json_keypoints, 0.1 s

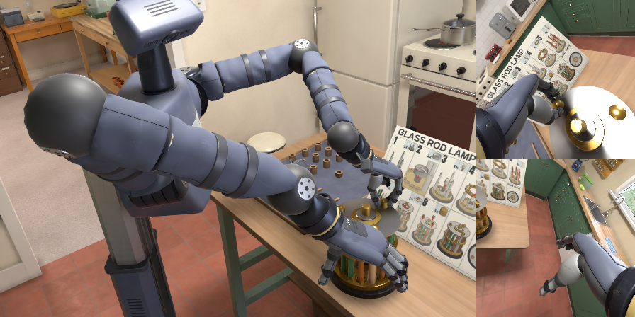R 414 -372 340, 0 0 -100, 100 0 0, 96, tips 15 -12 123, 21 106 124, 4 106 125, -13 107 122, -28 104 102. L 560 16 205, 0 0 -100, -99 -16 0, 13, tips 14 -30 124, 23 -58 125, 6 -59 125, -10 -43 56, -22 -42 51. Base. Camera 287 -917 892, -8 87 -49, 99 3 -11
{"right": {"points": [413.8, -372.6, 459.5, 355.7, -372.5, 339.6, 471.7, -372.4, 339.5], "thumb": [14.9, -12.0, 123.1], "index": [21.1, 105.7, 124.2], "middle": [3.9, 106.2, 125.3], "ring": [-12.6, 106.7, 121.6], "little": [-28.2, 104.4, 102.2]}, "left": {"points": [560.3, 15.4, 324.8, 544.2, 13.3, 204.8, 576.7, 18.5, 204.9], "thumb": [14.5, -30.4, 124.0], "index": [23.4, -57.9, 125.0], "middle": [6.1, -58.7, 125.2], "ring": [-10.1, -42.7, 55.6], "little": [-21.9, -42.2, 50.9]}, "base": [0.0, 0.0, 0.000]}

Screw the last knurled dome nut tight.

{"right": {"points": [413.4, -372.1, 459.7, 355.4, -372.1, 339.8, 471.4, -372.0, 339.7]}, "left": {"points": [560.3, 17.1, 325.7, 550.4, 16.7, 205.7, 570.7, 16.5, 205.7], "thumb": [14.3, -46.2, 119.0], "index": [22.1, -50.9, 122.1], "middle": [5.9, -50.8, 122.0], "ring": [-10.7, -42.1, 55.8], "little": [-21.5, -42.2, 51.1]}}
